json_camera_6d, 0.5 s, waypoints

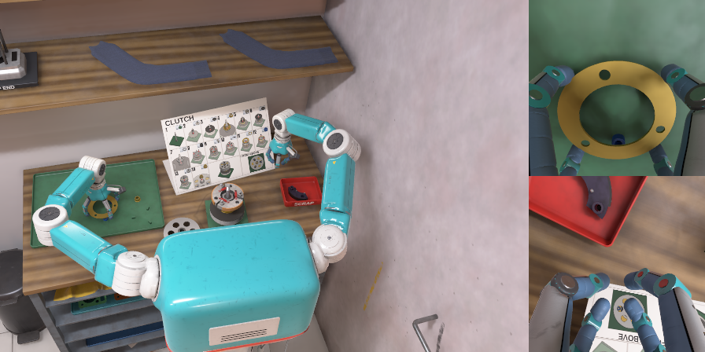R 53 -56 1946, -9 65 75, -99 -17 2, 24, tips 0 -19 123, 19 0 123, 0 19 123, -19 0 123. L -596 110 1860, -8 65 75, 65 61 -46, 106, tips 0 60 124, 59 0 123, 0 -59 124, -59 0 123. Base. Camera 1555, 9 -65 -75
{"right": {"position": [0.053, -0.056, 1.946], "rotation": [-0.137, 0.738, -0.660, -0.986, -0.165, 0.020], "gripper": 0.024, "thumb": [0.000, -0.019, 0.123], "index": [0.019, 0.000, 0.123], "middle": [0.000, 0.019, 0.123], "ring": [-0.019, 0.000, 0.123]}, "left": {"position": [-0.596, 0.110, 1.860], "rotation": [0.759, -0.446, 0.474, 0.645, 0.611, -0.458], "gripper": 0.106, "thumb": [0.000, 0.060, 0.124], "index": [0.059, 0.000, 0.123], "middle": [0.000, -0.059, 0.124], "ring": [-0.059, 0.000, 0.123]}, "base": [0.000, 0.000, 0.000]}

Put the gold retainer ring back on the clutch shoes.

{"right": {"position": [0.053, -0.056, 1.946], "rotation": [-0.136, 0.741, -0.658, -0.986, -0.163, 0.020], "gripper": 0.025, "thumb": [0.000, -0.018, 0.123], "index": [0.018, 0.000, 0.123], "middle": [0.000, 0.019, 0.123], "ring": [-0.019, 0.000, 0.123]}, "left": {"position": [-0.540, 0.067, 1.811], "rotation": [0.759, -0.443, 0.477, 0.645, 0.612, -0.457], "gripper": 0.091, "thumb": [0.000, 0.059, 0.123], "index": [0.055, 0.000, 0.124], "middle": [0.000, -0.056, 0.124], "ring": [-0.055, 0.000, 0.124]}, "base": [0.000, 0.000, 0.000]}
